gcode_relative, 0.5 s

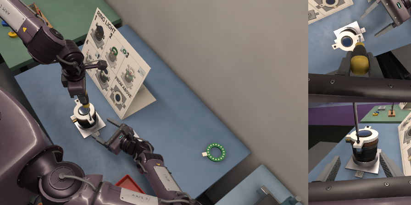R 329 -37 974, -8 97 -22, 100 8 0, 80. L 324 21 1159, 0 0 -100, -66 -75 0, 28. Base. Camera 73 -474 1937, 43 32 -85, 64 -77 4

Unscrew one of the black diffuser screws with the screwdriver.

T2 G91 G1 X0.1 Y0.7 Z0.3 A-0.1 B0.2 C-44.1 S0.0
